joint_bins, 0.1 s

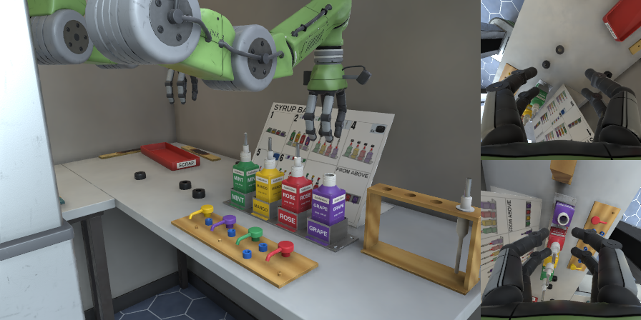R joints -10 -17 79 51 120 148 -66, 489 -127 1048, 0 1 -100, -96 -28 -1, 33, tips 19 -25 147, 18 24 146, -18 25 147, -18 -24 146. L joints 28 -16 88 44 111 158 -61, 449 390 1096, 0 0 -100, 82 58 0, 74, tips 18 45 146, 18 -45 146, -18 -45 146, -18 44 147. Torso joints 837. Base. Camera -190 -641 1220, 62 74 -27, 76 -65 -3

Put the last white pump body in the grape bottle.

142 129 128 127 128 129 128 66 128 128 128 128 128 128 128 128 128 128 128 128 128 128 128 128 128 128 128 150 128 128 128 128 128 128 128 128 128 128 128 128 128 128 128 128
